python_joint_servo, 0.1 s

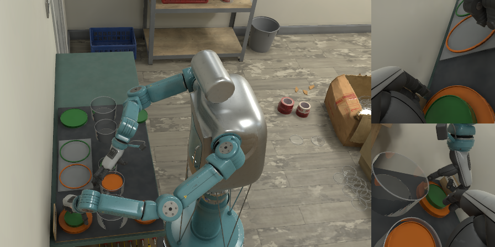R joints 79 1 -69 87 45 -78 38, 513 119 104, 0 0 -100, 77 64 0, 96, tips 15 -36 106, 21 129 107, 4 130 109. L joints 70 29 -40 56 70 -70 -35, 667 248 48, 1 -1 -100, -70 71 -1, 71, tips 15 12 123, 15 -104 124, 6 -43 74. Torso joints 268. Base. Camera 567 1257 1515, -20 -69 -69, -98 19 10
right.servo_j([1.383, 0.018, -1.212, 1.521, 0.788, -1.367, 0.662])
right.gripper.move(0.096)
right.move_thumb(0.015, -0.036, 0.106)
right.move_index(0.021, 0.129, 0.107)
right.move_middle(0.004, 0.130, 0.109)
left.servo_j([1.228, 0.498, -0.691, 0.979, 1.216, -1.226, -0.612])
left.gripper.move(0.071)
left.move_thumb(0.015, 0.012, 0.123)
left.move_index(0.015, -0.104, 0.124)
left.move_middle(0.006, -0.043, 0.074)
torso.move(0.268)
base.move(0.000, 0.000, 0.000)

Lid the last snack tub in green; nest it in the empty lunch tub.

right.servo_j([1.391, 0.048, -1.195, 1.559, 0.806, -1.388, 0.659])
left.servo_j([1.214, 0.490, -0.692, 0.967, 1.212, -1.207, -0.624])
left.gripper.move(0.060)
left.move_thumb(0.015, 0.001, 0.124)
left.move_index(0.015, -0.098, 0.125)
left.move_middle(0.006, -0.044, 0.074)
